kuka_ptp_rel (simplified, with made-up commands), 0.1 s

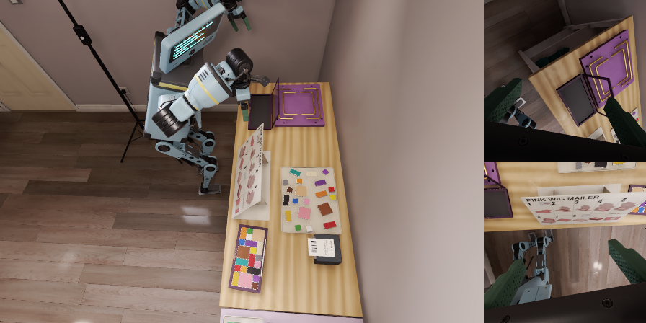R joints 25 134 31 89 138 -111 21, 358 -398 530, 0 0 -100, 0 -100 0, 110. L joints 4 99 50 117 110 -84 77, 429 384 352, 36 -24 -90, 58 -69 42, 110. Torso joints 412. Base. Camera 328 -1109 1310, -1 51 -86, 99 -11 -7

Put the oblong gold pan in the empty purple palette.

R: PTP_REL {A1 0.01, A2 -0.05, A3 -0.03, A4 0.09, A5 -0.02, A6 0.03, A7 0.03}
L: PTP_REL {A1 -2.42, A2 1.11, A3 2.58, A4 0.42, A5 0.26, A6 -1.48, A7 1.85}
